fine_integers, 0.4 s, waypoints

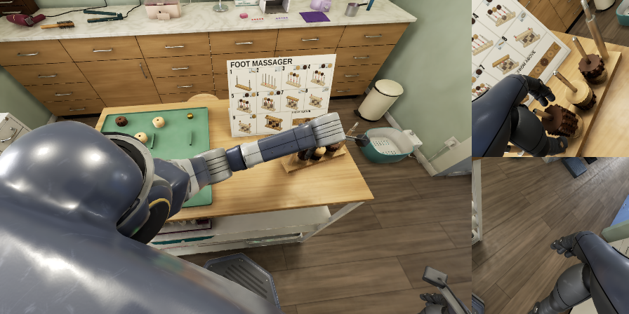R 276 -329 938, -17 12 -98, 80 -56 -21, 96, tips 15 -12 123, 21 106 124, 4 106 125, -13 107 122, -28 104 102. L 572 50 963, 1 0 -100, -95 -31 -1, 58, tips 15 -10 124, 24 -83 125, 7 -83 125, -10 -40 61, -22 -40 55. Base. Head 33 56. Camera 93 39 1496, 47 31 -83, 55 -83 0
27634,-32934,93847,-26207,-13569,1428,9600,1494,-1203,12307,2111,10564,12424,396,10633,12533,-1253,10668,12163,-2814,10435,10223,57190,4955,96293,-25355,18454,-44,5752,1491,-1034,12434,2366,-8295,12532,672,-8277,12533,-995,-4006,6052,-2174,-3998,5454,0,0,0,5843,9695

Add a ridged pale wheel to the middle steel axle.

27639,-32940,93846,-26203,-13568,1426,9600,1492,-1200,12307,2112,10562,12425,393,10631,12533,-1256,10666,12164,-2816,10434,10224,57173,4920,97782,-25354,18454,-40,5825,1505,-976,12430,2362,-8286,12530,669,-8310,12536,-995,-4037,6370,-2113,-3881,5853,9,-11,-5,5832,9695
